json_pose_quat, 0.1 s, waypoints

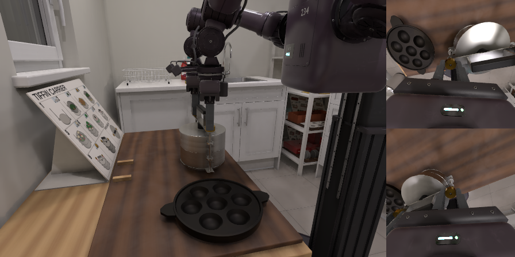R 421 -87 942, 0 0 -100, -14 -99 0, 26. L 386 85 944, 0 0 -100, -9 -100 0, 27. Base. Camera 428 645 1115, 1 -95 -31, -100 0 -2
{"right": {"position": [0.421, -0.087, 0.942], "rotation": [0.000, -0.997, 0.072, 0.001], "gripper": 0.026}, "left": {"position": [0.386, 0.085, 0.944], "rotation": [0.000, -0.999, 0.045, 0.001], "gripper": 0.027}, "base": [0.000, 0.000, 0.000]}

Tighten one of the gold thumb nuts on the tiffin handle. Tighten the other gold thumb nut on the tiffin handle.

{"right": {"position": [0.422, -0.088, 0.942], "rotation": [0.001, -0.949, 0.315, 0.002], "gripper": 0.021}, "left": {"position": [0.385, 0.086, 0.945], "rotation": [0.000, -0.957, 0.289, 0.001], "gripper": 0.021}, "base": [0.001, 0.000, 0.000]}
